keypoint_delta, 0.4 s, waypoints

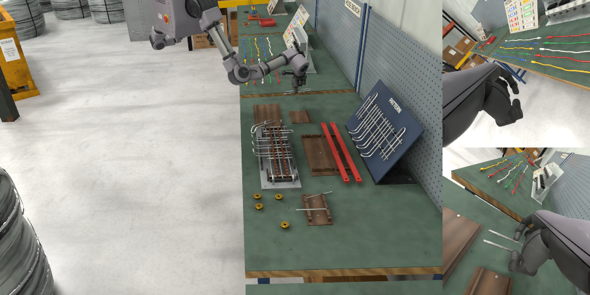R 345 855 1921, 0 100 0, 15 0 99, 12, tips 15 27 109, 22 61 110, 5 45 63, -12 43 56, -28 40 51. L -103 763 2581, 0 100 0, -50 0 -87, 2, tips 15 -34 108, 22 -59 109, 5 -43 74, -11 -40 66, -27 -38 60. Base. Camera 955, -4 52 85, 100 7 0

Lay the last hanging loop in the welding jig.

R500500500501501512498501489t502511495i499490495m500500500r500500500l500500500 L500500500498500496502500504t500501500i500500500m500500500r500500500l500500500 B492471467
